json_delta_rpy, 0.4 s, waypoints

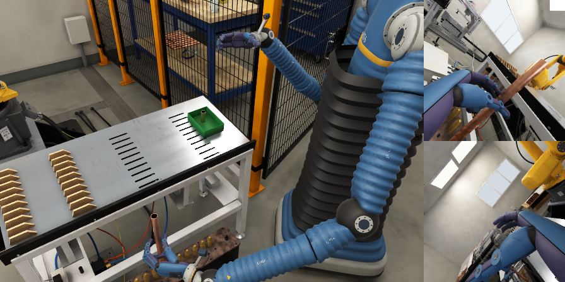R 537 31 698, -9 98 16, 100 8 4, 116, tips 15 -27 139, 23 111 142, 6 111 142, -11 111 137. L 722 586 198, 60 -80 0, -80 -60 0, 37, tips 15 -15 144, 23 -67 142, 6 -68 142, -9 -32 70. Camera 415 1202 1151, 15 -77 -62, -98 -19 0

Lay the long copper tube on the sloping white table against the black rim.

{"right": {"position": {"x": -0.2, "y": 0.0, "z": 0.1}, "rotation": {"roll": 0.1, "pitch": -0.1, "yaw": 0.0}}, "left": {"position": {"x": 1.9, "y": -0.8, "z": -30.1}, "rotation": {"roll": -0.1, "pitch": 0.0, "yaw": 0.0}, "thumb": {"thumb_x": 0.0, "thumb_y": -0.2, "thumb_z": 0.0}, "middle": {"middle_x": 0.0, "middle_y": -0.4, "middle_z": 0.3}, "ring": {"ring_x": 0.0, "ring_y": 0.1, "ring_z": -0.5}}}
